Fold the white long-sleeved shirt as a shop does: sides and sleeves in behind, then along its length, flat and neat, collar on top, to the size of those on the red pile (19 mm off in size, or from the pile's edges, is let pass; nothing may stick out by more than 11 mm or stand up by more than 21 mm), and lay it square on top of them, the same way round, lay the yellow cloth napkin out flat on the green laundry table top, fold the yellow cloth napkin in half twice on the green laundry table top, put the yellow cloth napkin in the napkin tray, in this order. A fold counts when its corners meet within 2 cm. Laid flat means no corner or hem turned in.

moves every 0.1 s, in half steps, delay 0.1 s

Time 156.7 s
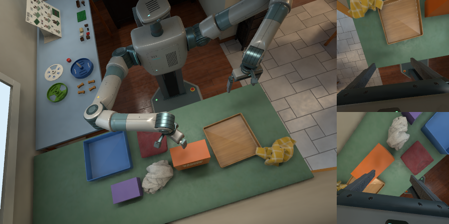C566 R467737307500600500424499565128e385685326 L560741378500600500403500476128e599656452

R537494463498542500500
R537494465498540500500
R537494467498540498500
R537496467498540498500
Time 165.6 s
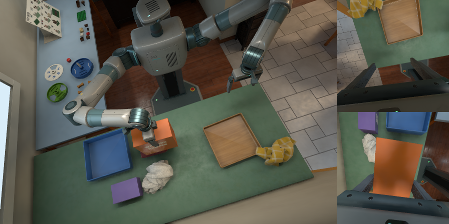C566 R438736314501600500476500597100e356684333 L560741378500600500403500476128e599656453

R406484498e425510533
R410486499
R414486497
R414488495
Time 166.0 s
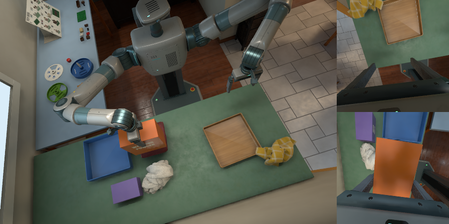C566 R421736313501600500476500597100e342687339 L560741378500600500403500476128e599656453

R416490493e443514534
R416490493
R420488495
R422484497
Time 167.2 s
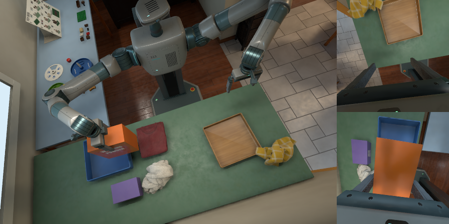C566 R378737309501600500475500597100e314696359 L560741378500600501403500476128e599656452

R416482487
R418484487
R418486487e477508529
R418488489
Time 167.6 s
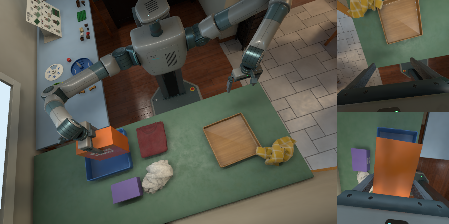C566 R363736305501600500475500597100e309698364 L559741378500600501403500476128e599656452

R418488487
R424488489
R440488492
R458488496
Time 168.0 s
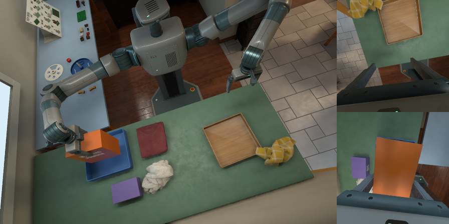C566 R348737302501600500476500597100e305700369 L559741378500600500403500476128e599656452

R480486501
hold
hold
hold
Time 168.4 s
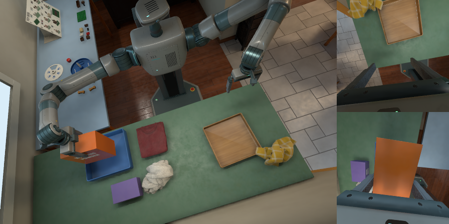C566 R342737302500600500476500597100e304701371 L559741378500600501403500476128e599656452

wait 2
R506484504
R508484504
hold
R506484504
hold
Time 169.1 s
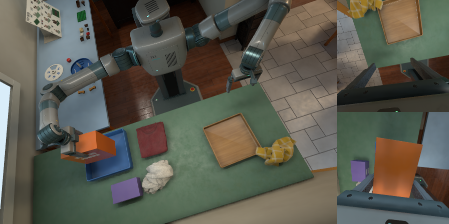C566 R343737302501600500476500597100e304701370 L559741378500600501403501476128e599656452

hold
R502492504
R502502502
R500520502
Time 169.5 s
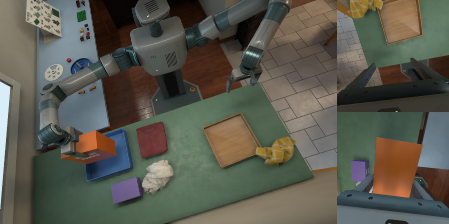C566 R343738301501600500476500597100e304701370 L559741378500600501403500476128e599656452

R502534502e494510508
R502546504
R504550506
R504550504
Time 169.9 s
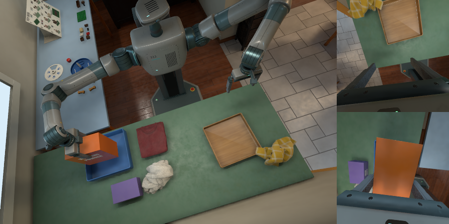C566 R343747301501600499476501597100e303704372 L559741378500600501403501476128e599656452

R504548502
R502546502
R502544504
R502532506
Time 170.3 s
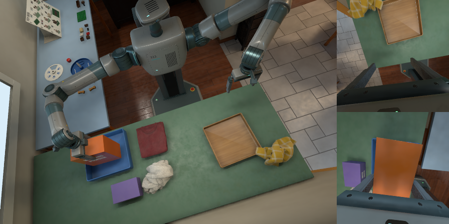C566 R343758301501600500476500597100e302707373 L559741378500600501403500476128e599656452

R504518504
R506502504
hold
R504486504
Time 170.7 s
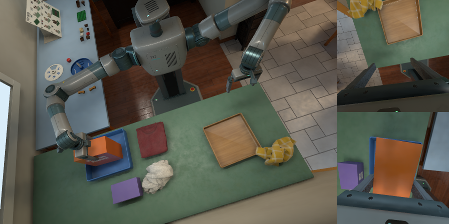C566 R343764301501600500476500597100e301709374 L559741378500600501403501476128e599656452

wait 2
R502486504
R502490504
R502492504
R500494504
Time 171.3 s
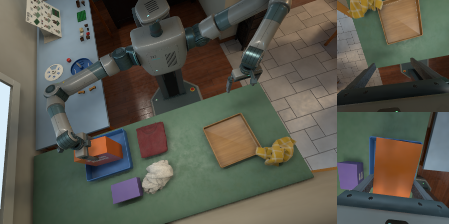C566 R344764301500600500476500597100e301709374 L559741378500600501403501476128e599656452

R500494502
R500494504
R502494504
R502494504
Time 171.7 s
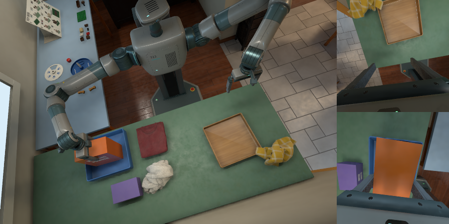C566 R343766301501600500476500597100e301710374 L559741378500600501403501476128e599656452

R504494504
R502494502
R502496502
R502498502
